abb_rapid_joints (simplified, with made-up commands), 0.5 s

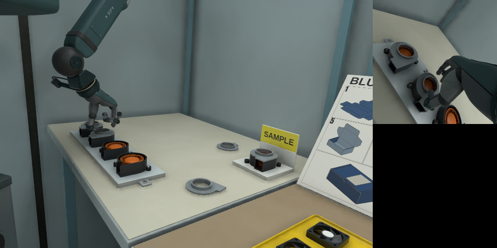R joints 18 81 137 -76 0, 319 -67 53, 1 -1 -100, 95 -30 1, 32, tips 15 15 108, 15 80 109, 6 44 68. Torso joints 914. Base. Camera -354 -562 286, 92 31 -24, 33 -94 5
MoveAbsJ [17.7,81.2,137.0,-75.9,-0.2], v10, fine, tool0;
g_MoveTo 31.9;
Set_thumb [15.3,15.0,108.2];
Set_index [15.4,79.9,109.3];
Set_middle [6.4,43.8,68.1];
Set_torso [913.5];
Set_base [0.0,0.0,0.0];

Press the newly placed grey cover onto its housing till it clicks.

MoveAbsJ [17.5,81.1,136.5,-75.7,0.0], v10, fine, tool0;
g_MoveTo 33.0;
Set_thumb [15.4,13.8,108.3];
Set_index [15.4,79.9,109.4];
Set_middle [6.4,43.8,73.4];
